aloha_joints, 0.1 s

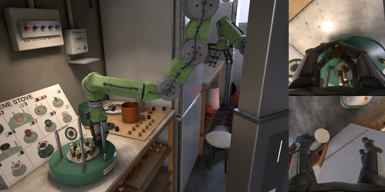R joints 14 -21 88 50 108 162 3, 466 -295 271, 0 0 -100, 0 100 0, 126, tips 18 -74 147, 18 74 147, -18 74 147, -18 -74 147. L joints 66 8 14 80 135 127 78, 254 588 66, 0 0 -100, -99 -15 0, 6, tips 20 9 145, 18 -12 145, -18 -12 145, -18 12 146. Torso joints 795. Base. Camera -591 726 542, 87 -37 -33, -41 -91 -4
[1.153, 0.137, 0.243, 1.393, 2.358, 2.212, 1.355, 0.05, 0.020, 0.009, 0.145, 0.018, -0.012, 0.145, -0.018, -0.012, 0.145, -0.018, 0.012, 0.146, 0.250, -0.364, 1.543, 0.872, 1.881, 2.823, 0.060, 1.00, 0.018, -0.074, 0.147, 0.018, 0.074, 0.147, -0.018, 0.074, 0.147, -0.018, -0.074, 0.147, 0.795, 0.000, 0.000, 0.000]

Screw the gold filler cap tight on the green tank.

[1.153, 0.134, 0.250, 1.389, 2.357, 2.213, 1.286, 0.00, 0.018, -0.008, 0.136, 0.018, 0.013, 0.131, -0.018, 0.012, 0.132, -0.018, -0.016, 0.131, 0.250, -0.364, 1.543, 0.872, 1.881, 2.823, 0.060, 1.00, 0.018, -0.074, 0.147, 0.018, 0.074, 0.147, -0.018, 0.074, 0.147, -0.018, -0.074, 0.147, 0.796, 0.000, 0.000, 0.000]
